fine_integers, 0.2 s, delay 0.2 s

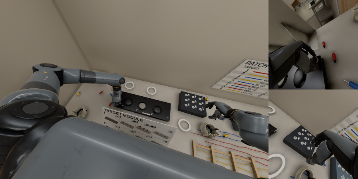R 451 -399 177, 0 1 -100, 100 2 0, 52, tips 17 12 124, 27 81 124, 6 81 125, -13 40 67. L 373 251 60, 0 0 -100, 95 32 0, 14, tips 16 -25 123, 25 -68 125, 6 -44 69, -13 -41 61. Base. Head 17 57. Camera 117 20 755, 52 16 -84, 29 -96 0
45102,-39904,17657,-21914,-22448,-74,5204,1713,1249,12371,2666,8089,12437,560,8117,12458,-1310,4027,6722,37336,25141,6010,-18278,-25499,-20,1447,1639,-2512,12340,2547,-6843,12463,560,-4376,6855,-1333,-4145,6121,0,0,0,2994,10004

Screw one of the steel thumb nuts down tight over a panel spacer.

45106,-39893,17655,-21913,-22447,-70,5152,1725,1265,12373,2661,8056,12413,560,8129,12458,-1311,4030,6750,37372,25161,6002,-18800,-25051,-62,0,1641,-2803,12284,2536,-6373,12421,560,-4377,6844,-1335,-4143,6131,2,1,0,2988,10002
